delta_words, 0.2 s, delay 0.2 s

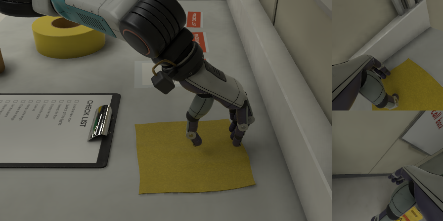R -300 251 149, 0 100 0, 70 0 -71, 93, tips 15 -10 122, 21 103 119, 4 105 123, -13 105 119, -28 101 98. L 83 394 503, -2 100 0, -100 -2 -7, 49, tips 15 -14 122, 21 -77 123, 4 -78 123, -12 -78 120, -28 -81 106. Camera 1307, 0 56 83, 100 1 0

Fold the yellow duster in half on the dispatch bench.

R right 0 L right 29 down 2 away 1 tipaway 0 close 18t500489500i500508500m500508500r500508500l500509501
